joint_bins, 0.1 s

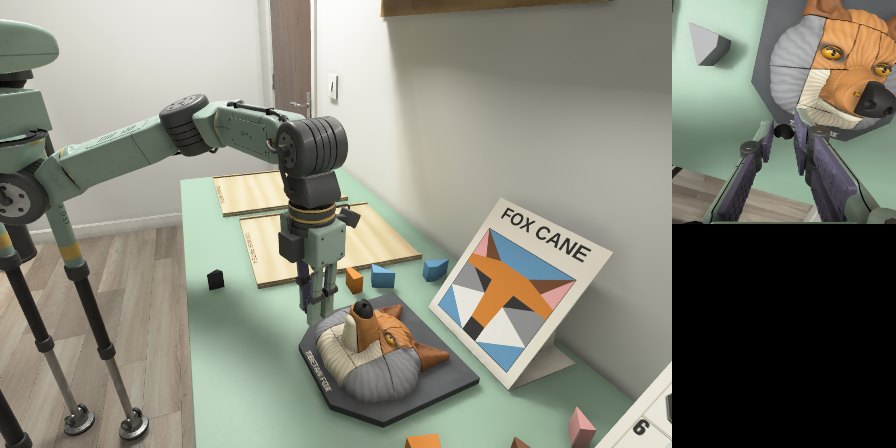R joints -27 111 95 66 -111 -94 85, 844 -75 943, 0 0 -100, 84 -55 0, 22. Torso joints 612. Base. Camera 985 -510 1311, -22 87 -45, 97 25 2

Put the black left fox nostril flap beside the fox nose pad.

130 129 127 121 125 125 118 39 128 128 128 128
